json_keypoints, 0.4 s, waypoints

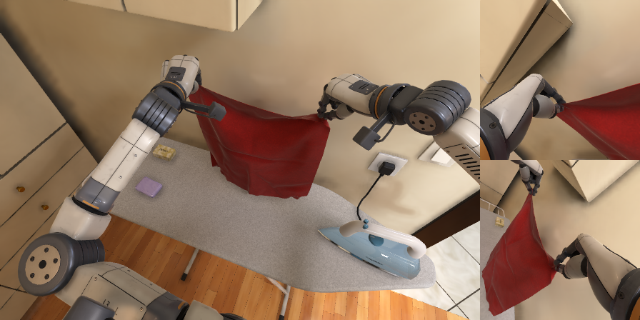R 533 146 1298, 34 23 -91, 50 78 38, 0, tips 11 42 124, 19 50 125, 7 45 63, -10 43 56, -22 42 51. L 524 458 1303, 64 16 -75, -73 -18 -66, 0, tips 8 -43 124, 18 -49 125, 6 -45 63, -10 -43 56, -22 -42 51. Camera 73 179 1664, 58 21 -79, 35 -94 1
{"right": {"points": [492.7, 118.5, 1407.5, 528.5, 137.8, 1294.1, 538.5, 153.5, 1301.7], "thumb": [10.9, 41.7, 124.2], "index": [19.3, 49.9, 125.4], "middle": [6.6, 44.9, 62.8], "ring": [-10.0, 42.9, 55.9], "little": [-21.9, 41.8, 51.0]}, "left": {"points": [447.0, 439.0, 1393.2, 516.6, 456.1, 1296.4, 531.1, 459.7, 1309.6], "thumb": [8.3, -42.6, 123.8], "index": [17.8, -49.3, 125.0], "middle": [6.4, -44.8, 62.7], "ring": [-10.4, -42.7, 55.6], "little": [-22.1, -42.1, 50.8]}}

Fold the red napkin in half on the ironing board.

{"right": {"points": [537.3, 122.1, 1382.3, 592.1, 137.7, 1276.2, 601.4, 152.9, 1285.1], "thumb": [16.2, 55.9, 118.3], "index": [19.4, 34.5, 118.9], "middle": [6.6, 44.6, 62.9], "ring": [-10.1, 43.2, 55.7], "little": [-21.3, 41.0, 51.6]}, "left": {"points": [510.1, 429.0, 1364.4, 588.5, 453.1, 1276.3, 601.3, 457.2, 1291.1], "thumb": [17.3, -66.4, 113.9], "index": [21.2, -27.8, 114.1], "middle": [6.4, -44.5, 63.3], "ring": [-10.7, -42.6, 55.6], "little": [-21.4, -41.3, 51.0]}}
